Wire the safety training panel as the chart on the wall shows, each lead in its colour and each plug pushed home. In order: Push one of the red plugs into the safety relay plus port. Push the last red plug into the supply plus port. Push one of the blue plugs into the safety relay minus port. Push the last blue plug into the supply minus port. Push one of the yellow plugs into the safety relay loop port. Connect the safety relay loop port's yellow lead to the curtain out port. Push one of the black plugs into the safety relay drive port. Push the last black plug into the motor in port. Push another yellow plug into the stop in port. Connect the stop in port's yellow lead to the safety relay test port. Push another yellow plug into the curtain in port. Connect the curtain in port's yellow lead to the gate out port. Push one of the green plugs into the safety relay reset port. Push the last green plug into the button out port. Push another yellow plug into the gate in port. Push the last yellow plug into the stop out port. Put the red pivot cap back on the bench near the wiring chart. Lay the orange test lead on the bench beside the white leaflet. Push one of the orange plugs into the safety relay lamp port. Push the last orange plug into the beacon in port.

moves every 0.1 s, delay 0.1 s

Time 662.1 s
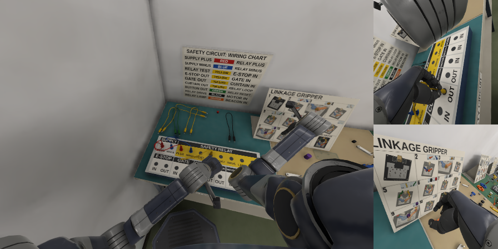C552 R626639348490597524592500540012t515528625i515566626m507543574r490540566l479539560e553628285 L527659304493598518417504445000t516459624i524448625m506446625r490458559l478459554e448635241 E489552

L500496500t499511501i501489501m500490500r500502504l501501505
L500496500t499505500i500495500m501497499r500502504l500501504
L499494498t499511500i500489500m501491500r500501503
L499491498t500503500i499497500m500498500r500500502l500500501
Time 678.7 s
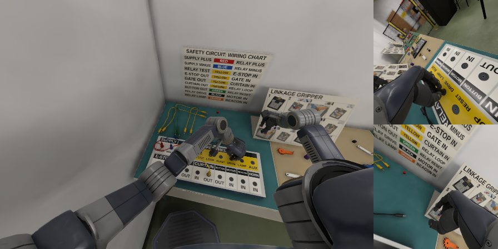C552 R597639354492600502524500597012t515528624i515566626m506544574r490540566l479539560e610604251 L558659324509599512410503544003t515464624i524445626m506448624r490457556l478458551e477609280 E489552

L498502499t500497499i500502499m500501499
L499498499t500501500i500499500m500499500
L498494499502500500500t500502500i500498500m500498500
L497491497505500499500t500503500i500497500m500497500
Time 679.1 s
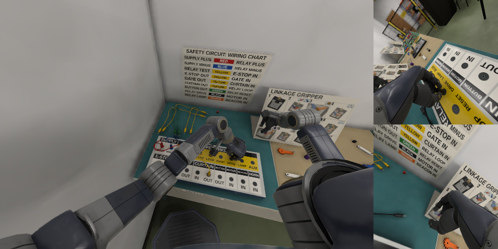C552 R596639353492600502524500597012t515528624i515566626m506544574r490540566l479539560e609604251 L558658324508599512410502544007t515466624i525443626m506447624r490457556l478458551e477609279 E489552

L497493497i500497500m500497500
hold
Lt500499500i500496500m500496500r500501501l500501501
Lt500495500i499507499m500503501r500503510l501503508
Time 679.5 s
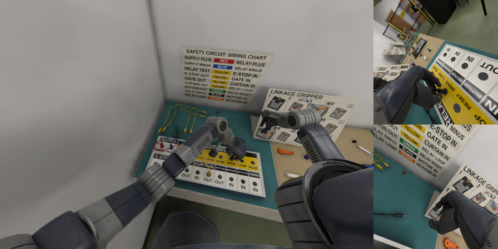C552 R596639353492600502524500597012t515528624i515566626m506544574r490540566l479539560e610604251 L557657324509598516410501544011t515468624i525440626m506444624r490457556l478458551e476611278 E489552

Li499507499m500503501
Lt500495501
Lt500496500i500505500m500504500l500500502
Lt501497499i499501500m500501499
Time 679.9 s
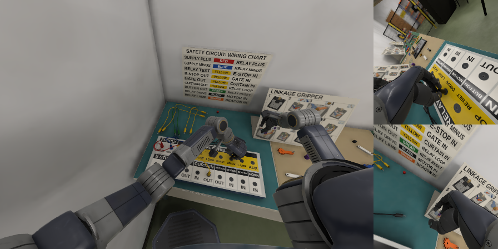C552 R596639353492600502524500597012t515528624i515566626m506544574r490540566l479539560e610604251 L557657324509598515410501544004t514464625i524446625m506446625r490460565l479461559e475611278 E489552

Lt501494497i499502499m500503498r500500498l500499499
Lt501493497i499502498m500504497r500500497l501500497
L499502498t501490497i499506498m499507498l501500497
L498504498t501489497r500500497l501500497
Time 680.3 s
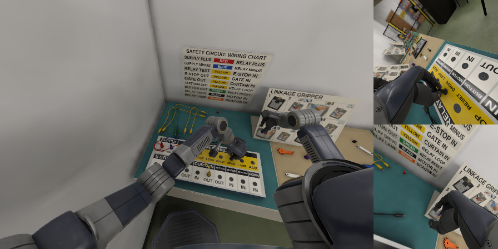C552 R596639353492600502524500597012t515528624i515566626m506544574r490540566l479539560e610604251 L557657324509598516410501544001t515462624i524447625m506446625r490460563l479461557e475611278 E489552

L497508497i499506498m499507497r500500497
L496512497t501488496i498507498l500500498
L496515497t501494498i499504499m500503499r500500497l500500498
L495517496
